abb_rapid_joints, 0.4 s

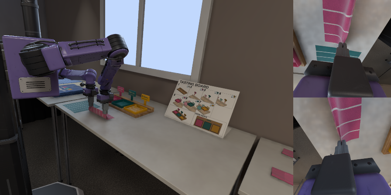R joints 106 7 52 104 -64 -61 -2, 391 7 57, 0 0 -100, 96 29 0, 2. L joints 28 54 125 132 13 120 131, 340 173 57, 0 0 -100, -96 -29 0, 2. Torso joints 786. Base. Camera 87 -959 473, 51 81 -29, 85 -51 8
T_ROB_R: MoveAbsJ [106.3,7.2,52.3,104.3,-63.8,-61.5,-2.3], vmax, fine, tool0;
T_ROB_R: g_MoveTo 2.2;
T_ROB_L: MoveAbsJ [28.4,53.7,125.4,131.9,12.9,119.7,131.0], vmax, fine, tool0;
T_ROB_L: g_MoveTo 1.9;
Set_torso [786.1];
Set_base [0.0,0.0,0.0];

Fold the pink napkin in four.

T_ROB_R: MoveAbsJ [104.8,6.8,50.0,108.1,-70.2,-58.1,2.7], vmax, fine, tool0;
T_ROB_R: g_MoveTo 0.5;
T_ROB_L: MoveAbsJ [24.1,53.8,122.8,133.8,9.2,116.7,134.9], vmax, fine, tool0;
T_ROB_L: g_MoveTo 1.6;
